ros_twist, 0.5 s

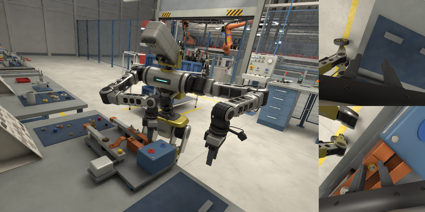R 317 72 101, 0 0 -100, 76 65 0, 27. L 389 413 167, 0 0 -100, 100 -9 0, 45. Base. Camera 1031 489 588, -83 -44 -34, -50 86 10

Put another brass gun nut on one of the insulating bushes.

right_twist: {linear: {x: 0.001, y: -0.007, z: 0.048}, angular: {x: 0.00, y: 0.00, z: 0.03}}
right_gripper: {position: 0.025}
left_twist: {linear: {x: 0.000, y: 0.000, z: 0.000}, angular: {x: 0.00, y: 0.00, z: 0.00}}
left_gripper: {position: 0.045}
cmd_vel: {linear: {x: 0.000, y: 0.000}, angular: {z: 0.000}}
